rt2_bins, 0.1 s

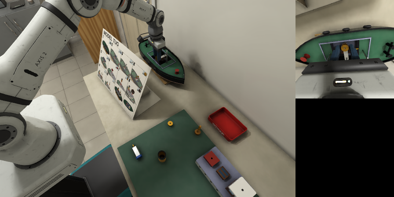R 721 163 105, 0 0 -100, 15 99 0, 32. Base. Camera 307 -386 675, 28 50 -82, 79 -60 -10

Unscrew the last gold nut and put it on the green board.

0 128 128 128 129 129 88 181 128 128 128
